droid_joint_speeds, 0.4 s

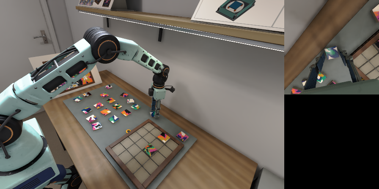R joints 11 55 9 68 -9 57 30, 653 -64 43, 0 0 -100, -51 -86 0, 58. Torso joints 330. Base. Camera 127 -456 598, 59 58 -56, 73 -69 6

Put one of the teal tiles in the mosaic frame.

[0.00, 0.01, -0.01, 0.02, 0.00, -0.04, 0.01, 0.58, 0.000, 0.000, 0.000, 0.000]
